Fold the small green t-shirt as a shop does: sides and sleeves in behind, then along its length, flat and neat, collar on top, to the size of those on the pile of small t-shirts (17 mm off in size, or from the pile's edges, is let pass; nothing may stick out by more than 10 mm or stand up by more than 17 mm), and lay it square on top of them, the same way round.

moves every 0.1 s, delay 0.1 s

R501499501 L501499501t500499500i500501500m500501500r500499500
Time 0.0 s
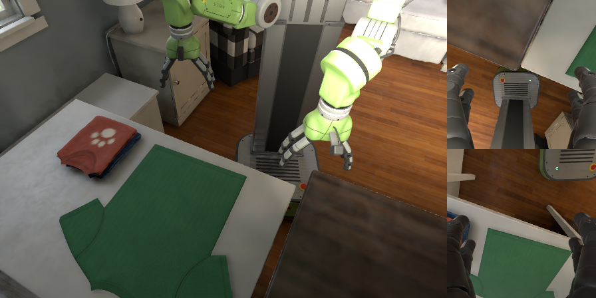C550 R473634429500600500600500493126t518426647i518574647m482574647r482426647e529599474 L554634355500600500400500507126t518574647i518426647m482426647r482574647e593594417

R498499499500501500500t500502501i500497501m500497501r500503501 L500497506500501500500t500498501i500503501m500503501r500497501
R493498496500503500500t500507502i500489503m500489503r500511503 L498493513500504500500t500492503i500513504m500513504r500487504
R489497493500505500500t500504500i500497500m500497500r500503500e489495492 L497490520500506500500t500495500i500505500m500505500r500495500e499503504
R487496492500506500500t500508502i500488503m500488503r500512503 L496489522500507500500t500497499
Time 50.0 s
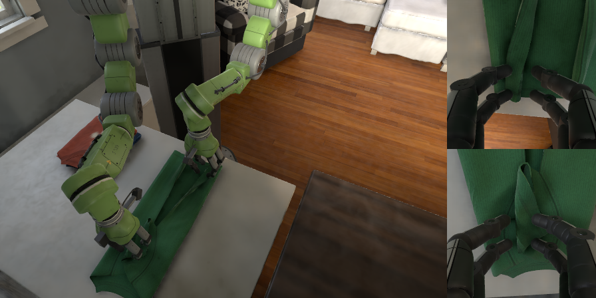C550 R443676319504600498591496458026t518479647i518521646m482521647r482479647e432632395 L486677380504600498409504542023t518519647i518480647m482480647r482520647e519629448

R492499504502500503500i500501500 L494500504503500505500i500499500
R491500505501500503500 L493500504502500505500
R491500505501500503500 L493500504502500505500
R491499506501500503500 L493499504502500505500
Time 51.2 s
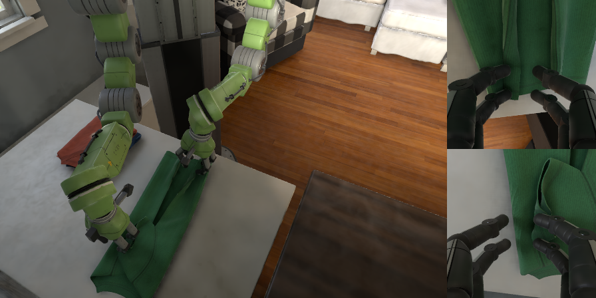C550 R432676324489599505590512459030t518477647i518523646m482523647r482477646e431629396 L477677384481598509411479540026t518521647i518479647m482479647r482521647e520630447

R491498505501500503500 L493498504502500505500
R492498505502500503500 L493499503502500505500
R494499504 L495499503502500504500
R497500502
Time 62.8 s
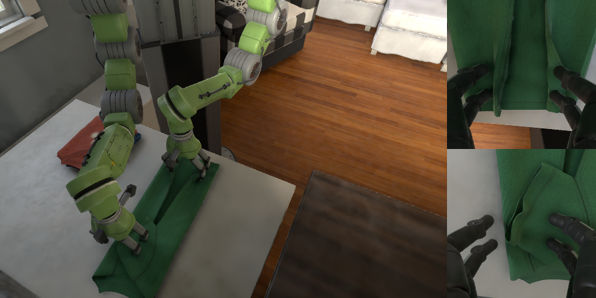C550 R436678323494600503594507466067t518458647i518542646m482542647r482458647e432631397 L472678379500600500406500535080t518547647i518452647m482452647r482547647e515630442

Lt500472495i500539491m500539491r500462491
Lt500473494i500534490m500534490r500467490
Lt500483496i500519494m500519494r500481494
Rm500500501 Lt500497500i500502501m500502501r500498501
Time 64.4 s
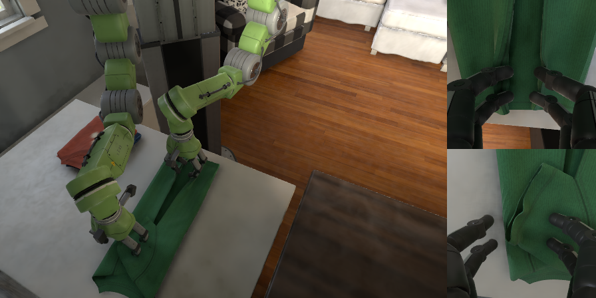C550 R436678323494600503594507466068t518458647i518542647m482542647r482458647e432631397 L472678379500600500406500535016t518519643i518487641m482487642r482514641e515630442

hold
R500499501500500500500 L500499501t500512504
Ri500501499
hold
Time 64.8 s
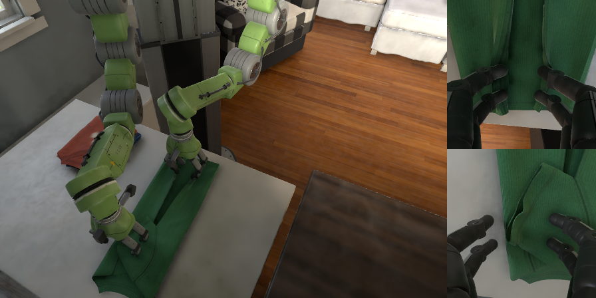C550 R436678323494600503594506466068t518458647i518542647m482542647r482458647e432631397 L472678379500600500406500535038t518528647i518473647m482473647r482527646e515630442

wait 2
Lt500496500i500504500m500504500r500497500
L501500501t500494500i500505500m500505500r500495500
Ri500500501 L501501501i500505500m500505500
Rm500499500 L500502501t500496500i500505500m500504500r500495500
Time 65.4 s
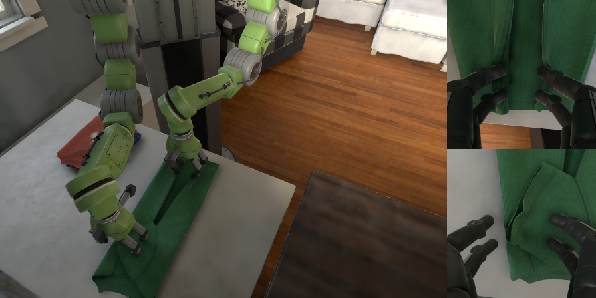C550 R436678323494600503594507466068t518458647i518543646m482542647r482458647e432631397 L472678379500600500406500535035t518525647i518474647m482475647r482526647e515630442

Lt500493498i500509497m500510497r500491497
Ri500499500 Lt500485494i500521492m500521492r500479492
L501501501t500482493i500525490m500525490r500476490
Lt500505502i500494503m500494503r500506503
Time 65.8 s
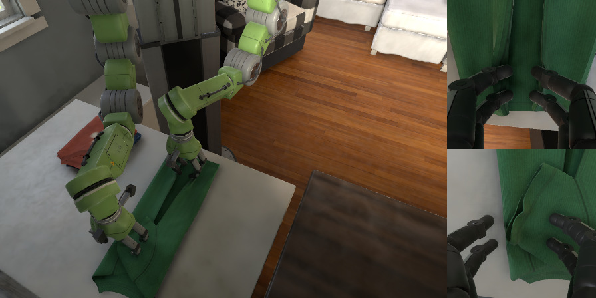C550 R436678323494600503594507466068t518458647i518542647m482542647r482458647e432631397 L472678379500600500406500535015t518516645i518485644m482485644r482515644e515630442

Lm500485506r500514506
Li500484506
hold
Rm500500501 Lm500498500
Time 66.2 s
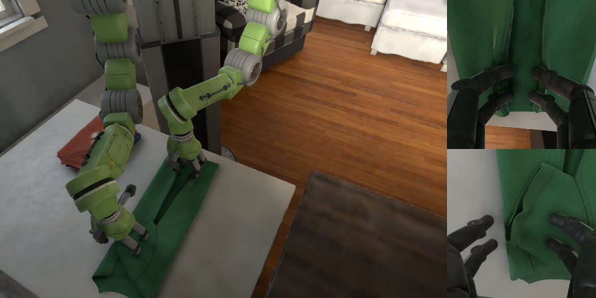C550 R436678323494600503594507466067t518458647i518542647m482542647r482458647e432631397 L472679379500600500406500535023t518520646i518481646m482481646r482519646e515630442

Rm500500501
hold
Rm500500499
Rm500500499 L500501501
L500502501
R500501501 L500502501
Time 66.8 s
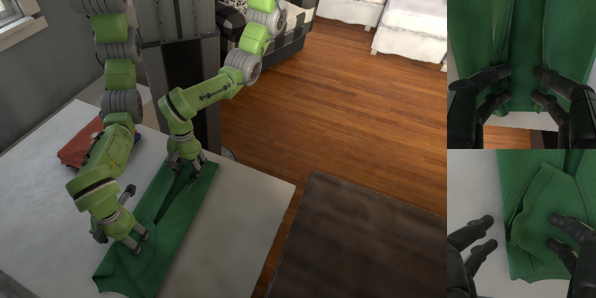C550 R436678323494600503594507466067t518458647i518542647m482542647r482458647e432631397 L472679379500600500406500535026t518521647i518479647m482479646r482521647e515630442

L501501501
R500500503 L501501502
R501500505 L502501504
R501500506500501500500 L502500505500501500500
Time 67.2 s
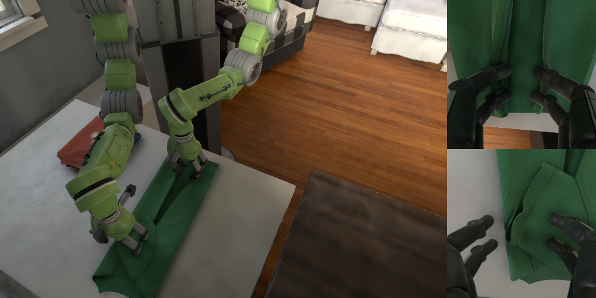C550 R436678324494600503594506466068t518458647i518542646m482542646r482458647e432631397 L473680379500600500406500535026t518521647i518479647m482479646r482521646e515631443

R501500507 L503500506
R501500509500501500500m500500501 L503500507500501500500
R501500509500501500500i500500501 L503500508500501500500m500499500r500501500
R501500510500502501500 L504500508500502500500
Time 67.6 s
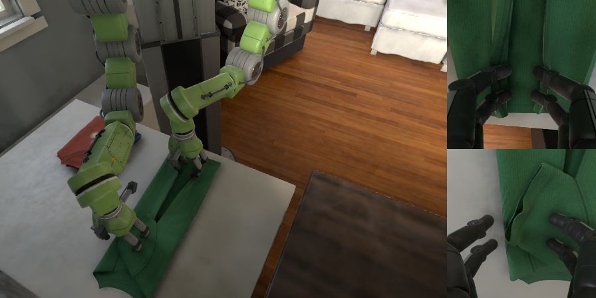C550 R436678326495600503593506465068t518458647i518542646m482542646r482458647e431632399 L473680381500600499407500536026t518521647i518479647m482479646r482521647e516631444

R501500510 L504500508m500499501
R501501511501501500500 L504501509500501500500
R501501511501501500500 L504500509500502500500i500499500
R501501512500502500500 L504500509
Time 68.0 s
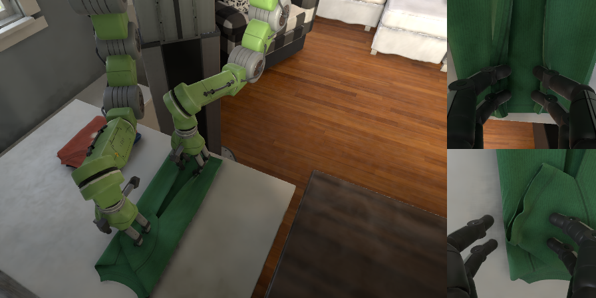C550 R436678330494600503592506463068t518458647i518542647m482542647r482458647e431633403 L475680384500600499407500538026t518521647i518479647m482479647r482521646e518631447

R501501512i500500499 L504500509500502500500
R501500512501501501500 L504501510m500499500
R501500512501502501500 L504501510500502500500
R501501512m500499500 L504500510
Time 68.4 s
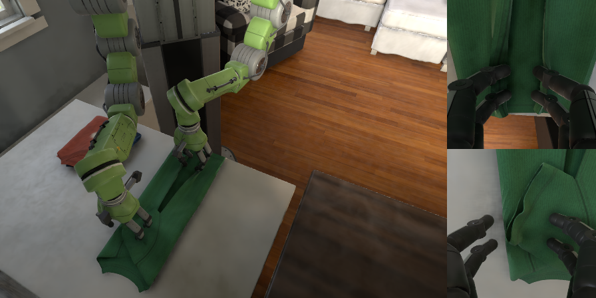C550 R436678334494600503592506460068t518458647i518542647m482542647r482458647e431633407 L476680388500600499408500540026t518521647i518479647m482479647r482521646e520631450

R502501512500501500500i500499500 L504500509500501500500m500499500
R502501512501501500500 L504501509500501500500
R501500511501502500500 L504500508500502500500
R501500510 L504500508
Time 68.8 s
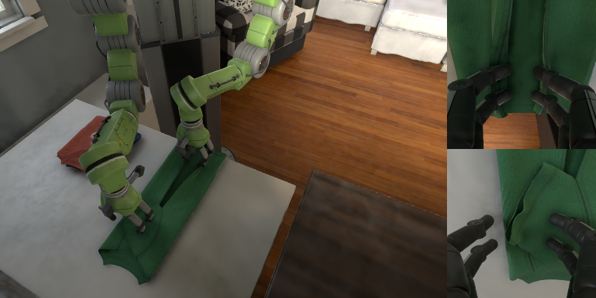C550 R437678339494600503591506458068t518458647i518542646m482542647r482458647e430634411 L478680392500600499409500542026t518521647i518479646m482479647r482521646e523631454

R501501509 L503500507501501500500
R501501508500501500500m500500499 L502501506
R500500507 L502501505500501500500
R500500506 L502500505
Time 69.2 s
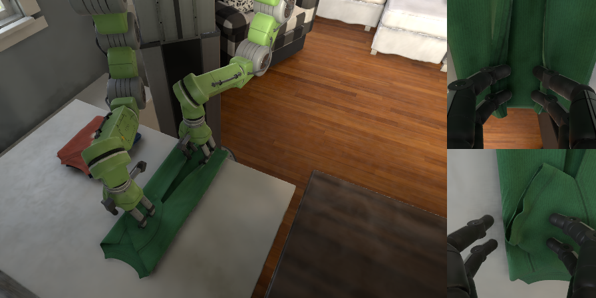C550 R437678342495600503590506456068t518458647i518542646m482542647r482458647e430634415 L479680394500600500410500544026t518521647i518479646m482479647r482521646e524630456

R501500505 L502500505500501500500
R501500503
Rm500500501
Ri500500501
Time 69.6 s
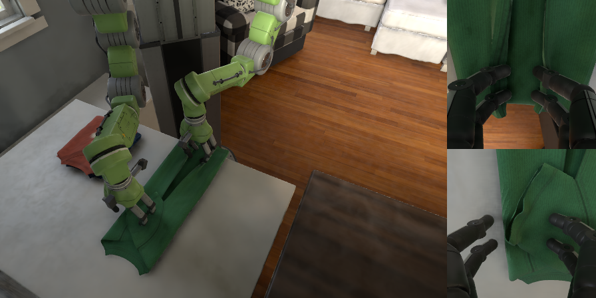C550 R437678344495600503590506456068t518458647i518542646m482542646r482458647e430634416 L480680396500600500411500545026t518521647i518479646m482479647r482521646e525630457

Lr500500501
R500499501
R500495501e500493500 L500495501e500495500
R500487501e500486500 L500487501e500487500
R500479500e500479499 L500479500e500479500
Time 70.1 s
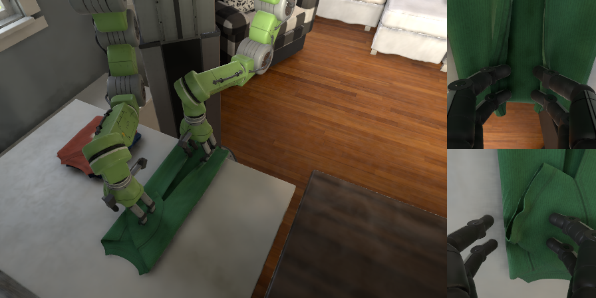C550 R437677344495600503590506456068t518458647i518542647m482542647r482458647e430633416 L480678396500600500411500545026t518521647i518479647m482479647r482521647e525630457

R500473501e500475499 L500473500r500500499e500475499
R500471501i500500499e500474499 L500471501e499474499
R500474501e500476499 L500474501e500476500
R500476501e500477499 L500476501e500477500
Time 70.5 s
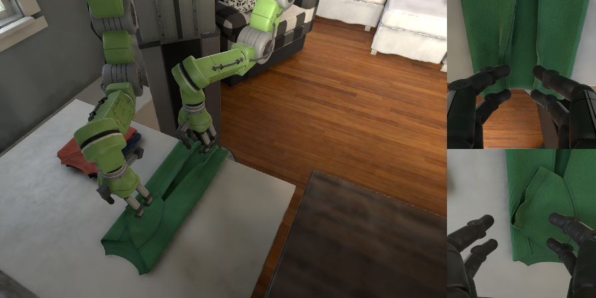C550 R437666344495600503590506456067t518458647i518542647m482542647r482458647e430623416 L480667396500600500411500545026t518521647i518479647m482479647r482521646e525620457

R500477501e500477500 L500477500e500478500
R500478501e500477500 L500478500e500478500
R500482501e500480500 L500482501e500479500
R500489501e500486500 L500489501e500485501
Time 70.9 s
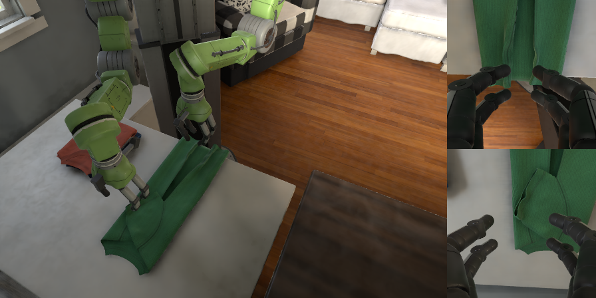C550 R437656344495600503590506456068t518458647i518542646m482542647r482458647e430614416 L480658395499600500411500545026t518521647i518479647m482479647r482521646e525610457

R500496501500501500500
hold
hold
hold
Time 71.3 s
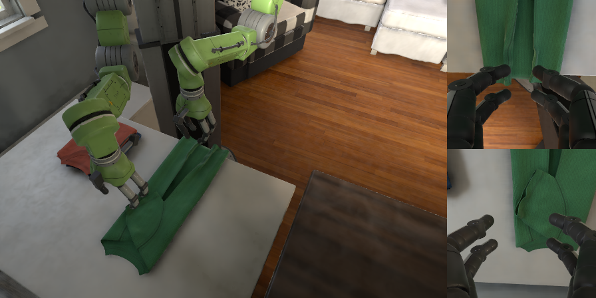C550 R437655344495600504589506455068t518458647i518542646m482542647r482458647e430610416 L480656396500600500411500545026t518521647i518479647m482479647r482521646e525607457

hold
B499501497
B498505490
R501499501 B496510479
B493515467
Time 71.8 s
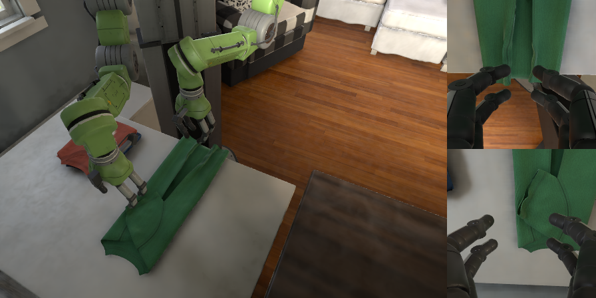C550 R436655346495600504588506454068t518458647i518542646m482542647r482458647e430610417 L479656396500600500411500546026t518521647i518479647m482479647r482521646e526607457

R502498502 B490520456
B489525446
B488529438
B486533431
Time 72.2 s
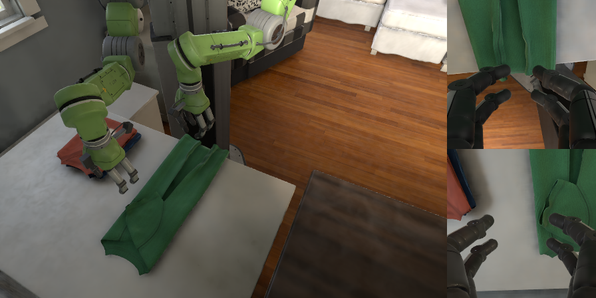C550 R428655358495600504581506442068t518458647i518542646m482542647r482458647e432610428 L478656402500600500419500558026t518521647i518479647m482479647r482521646e532607456

B485535426
B485537422
B485538419
B485539418
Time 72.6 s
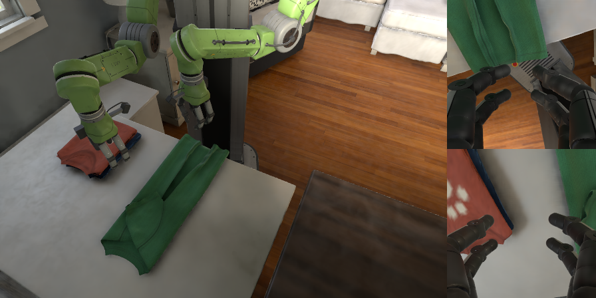C550 R420655379497600505567506426068t518458647i518542646m482542647r482458647e439610446 L479656411500600500433500574026t518521647i518479647m482479647r482521646e542607452

B485538420
B485536423
B486534428
B487531433
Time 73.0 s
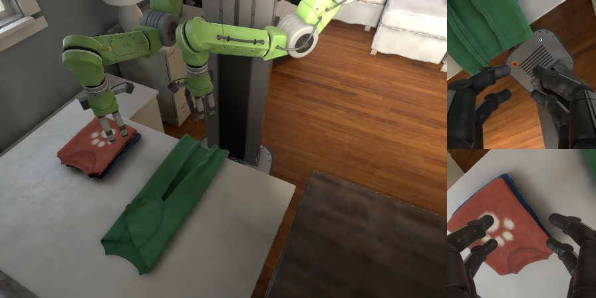C550 R418654403498600506548506412068t518458647i518542646m482542647r482458647e451610464 L482656421499600500452500588026t518521647i518479647m482479647r482521646e553607446

L500500500 B488527441
B490523450
B492519460
B494513471
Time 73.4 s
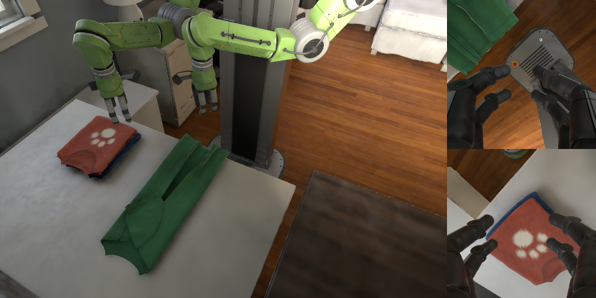C550 R419654420499600506533506406068t518458647i518542646m482542647r482458647e462610476 L485656427499600500467500595026t518521647i518479647m482479647r482521646e559607440

B496508483
hold
hold
hold
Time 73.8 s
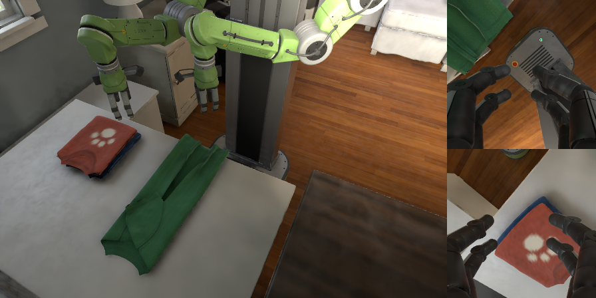C550 R419654424499600506529506404068t518458647i518542646m482542647r482458647e467610479 L486656428499600500471500596026t518521647i518479647m482479647r482521646e562607437

hold
hold
hold
R504499501500497500500t500498500i500502500m500502500r500498500 L504500500500497501500
